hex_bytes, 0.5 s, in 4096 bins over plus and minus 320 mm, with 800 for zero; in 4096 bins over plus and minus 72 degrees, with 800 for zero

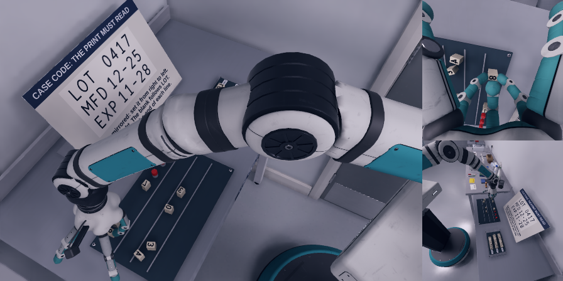R -239 796 267, -2 100 -8, -33 7 94, 89, tips 0 -119 127, 112 -36 129, 9 15 147, 13 -17 94, -15 -6 147. Base. Camera 849, 0 83 55, 100 0 0

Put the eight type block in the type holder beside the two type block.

5F592F74D7F7814823890800800800800800800800800800800800800800800800800800800
